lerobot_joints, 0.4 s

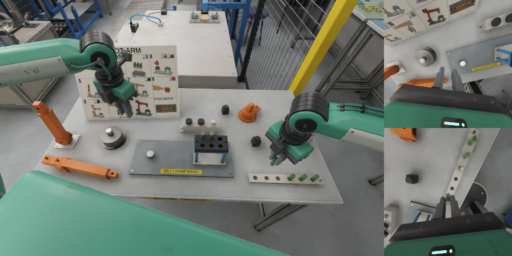R joints 81 42 -92 122 80 -88 125, 462 -149 119, 0 -3 -100, -71 -71 2, 13. L joints 92 74 -92 126 -90 89 -138, 448 347 193, 0 0 -100, -18 -98 0, 20. Torso joints 659. Base. Head 17 52. Camera 127 23 623, 59 18 -79, 29 -96 0
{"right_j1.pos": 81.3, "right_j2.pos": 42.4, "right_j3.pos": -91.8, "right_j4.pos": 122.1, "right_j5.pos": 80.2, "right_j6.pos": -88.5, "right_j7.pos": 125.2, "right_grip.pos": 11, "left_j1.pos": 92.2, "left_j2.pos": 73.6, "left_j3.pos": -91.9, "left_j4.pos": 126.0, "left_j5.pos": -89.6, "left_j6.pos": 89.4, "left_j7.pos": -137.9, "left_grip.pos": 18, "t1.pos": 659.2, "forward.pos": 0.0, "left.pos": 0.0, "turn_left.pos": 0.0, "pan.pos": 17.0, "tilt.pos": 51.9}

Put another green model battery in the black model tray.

{"right_j1.pos": 85.3, "right_j2.pos": 29.1, "right_j3.pos": -89.4, "right_j4.pos": 116.0, "right_j5.pos": 84.6, "right_j6.pos": -92.1, "right_j7.pos": 132.0, "right_grip.pos": 0, "left_j1.pos": 92.2, "left_j2.pos": 73.7, "left_j3.pos": -91.9, "left_j4.pos": 126.1, "left_j5.pos": -89.6, "left_j6.pos": 89.4, "left_j7.pos": -137.9, "left_grip.pos": 18, "t1.pos": 659.0, "forward.pos": 0.0, "left.pos": 0.0, "turn_left.pos": 0.0, "pan.pos": 16.9, "tilt.pos": 51.9}
